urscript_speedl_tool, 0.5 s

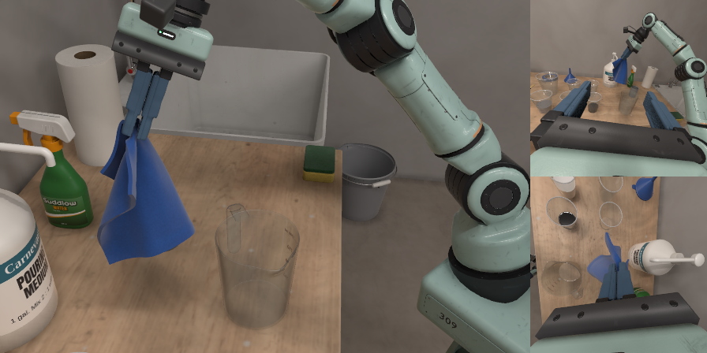R -136 297 504, -33 89 -31, -93 -37 -7, 5. L 308 266 313, -94 7 33, 33 -1 94, 94. Camera 643, 1 59 81, 100 -3 0

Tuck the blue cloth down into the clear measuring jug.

speedl(in_tool([-0.044, -0.061, 0.096, 0.13, -0.03, 0.03]), a=5) # right
rq_move(236) # right
speedl(in_tool([0.000, 0.000, 0.000, 0.00, 0.00, 0.00]), a=5) # left
rq_move(0) # left
